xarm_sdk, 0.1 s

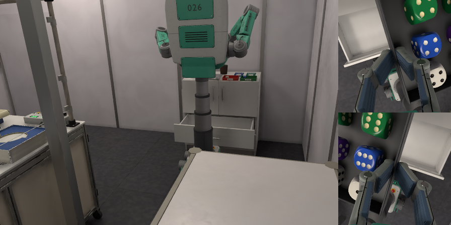R 539 -99 1121, 23 27 -93, 7 -96 -27, 4. L 539 101 1119, 24 -28 -93, -6 -96 27, 4. Base. Camera -2184 -522 1594, 88 33 -34, 33 -94 -6
right.set_servo_cartesian([539.3, -98.8, 1120.6, -164.1, -14.1, 0.1])
right.set_gripper_position(27)
left.set_servo_cartesian([539.4, 101.5, 1119.1, 163.8, -14.3, 0.4])
left.set_gripper_position(27)
base.move(0.0, 0.0, 0.0)

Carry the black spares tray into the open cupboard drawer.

right.set_servo_cartesian([538.8, -100.8, 1121.3, -164.0, -14.1, 0.2])
right.set_gripper_position(1)
left.set_servo_cartesian([539.0, 101.1, 1120.0, 163.9, -14.4, 0.5])
left.set_gripper_position(2)
base.move(9.1, 7.0, 1.2)
